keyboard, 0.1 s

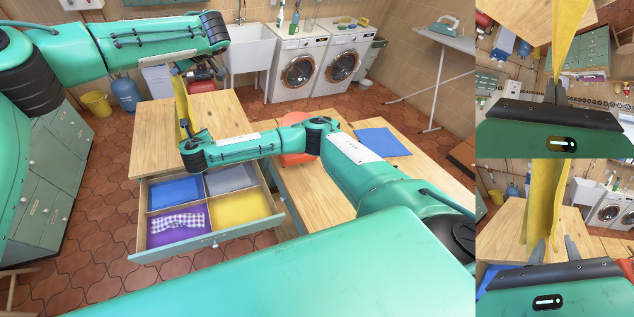R -160 497 521, -17 38 91, 89 -34 30, 40. L -204 287 589, -69 62 38, -48 0 -88, 3. Base. Camera 1598, 0 78 62, 100 0 0

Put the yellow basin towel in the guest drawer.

L> x3
